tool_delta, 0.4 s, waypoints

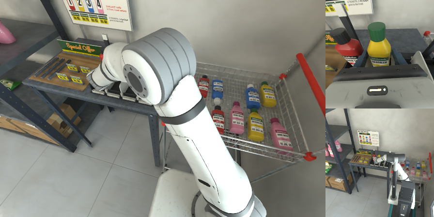R -202 439 615, 13 37 92, 99 -1 -13, 71. Base. Camera 1413, 0 79 61, 100 0 0

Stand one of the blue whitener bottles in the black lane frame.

R500501478500500500500
